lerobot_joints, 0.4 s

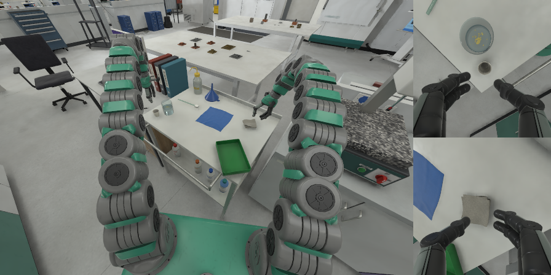R joints 8 20 2 8 16 32 69, 752 -238 69, -6 33 -94, 16 -93 -34, 41, tips 0 -30 146, 12 28 147, -12 28 147. L joints 20 21 -1 3 1 35 -4, 758 454 143, 3 1 -100, -97 -25 -3, 41, tips 0 29 145, 12 -28 147, -12 -29 147. Camera 28 9 639, 66 8 -75, 12 -99 0
{"right_j1.pos": 7.6, "right_j2.pos": 19.7, "right_j3.pos": 2.3, "right_j4.pos": 8.3, "right_j5.pos": 16.1, "right_j6.pos": 31.7, "right_j7.pos": 69.2, "right_grip.pos": 32, "right_thumb_x.pos": 0.0, "right_thumb_y.pos": -29.6, "right_thumb_z.pos": 145.8, "right_index_x.pos": 11.5, "right_index_y.pos": 28.3, "right_index_z.pos": 146.9, "right_middle_x.pos": -11.5, "right_middle_y.pos": 27.8, "right_middle_z.pos": 146.8, "left_j1.pos": 19.8, "left_j2.pos": 20.7, "left_j3.pos": -0.7, "left_j4.pos": 2.8, "left_j5.pos": 0.7, "left_j6.pos": 35.0, "left_j7.pos": -3.8, "left_grip.pos": 32, "left_thumb_x.pos": 0.0, "left_thumb_y.pos": 29.4, "left_thumb_z.pos": 145.4, "left_index_x.pos": 11.5, "left_index_y.pos": -28.3, "left_index_z.pos": 146.7, "left_middle_x.pos": -11.5, "left_middle_y.pos": -28.6, "left_middle_z.pos": 146.7}

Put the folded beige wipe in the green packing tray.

{"right_j1.pos": 7.5, "right_j2.pos": 17.4, "right_j3.pos": -5.5, "right_j4.pos": 11.1, "right_j5.pos": 7.4, "right_j6.pos": 27.8, "right_j7.pos": 80.4, "right_grip.pos": 32, "right_thumb_x.pos": 0.0, "right_thumb_y.pos": -29.6, "right_thumb_z.pos": 145.8, "right_index_x.pos": 11.5, "right_index_y.pos": 28.6, "right_index_z.pos": 146.9, "right_middle_x.pos": -11.5, "right_middle_y.pos": 28.2, "right_middle_z.pos": 147.0, "left_j1.pos": 19.8, "left_j2.pos": 20.6, "left_j3.pos": -0.7, "left_j4.pos": 2.8, "left_j5.pos": 0.7, "left_j6.pos": 34.9, "left_j7.pos": -3.8, "left_grip.pos": 32, "left_thumb_x.pos": 0.0, "left_thumb_y.pos": 28.6, "left_thumb_z.pos": 145.2, "left_index_x.pos": 11.5, "left_index_y.pos": -28.1, "left_index_z.pos": 146.8, "left_middle_x.pos": -11.5, "left_middle_y.pos": -29.0, "left_middle_z.pos": 146.9}
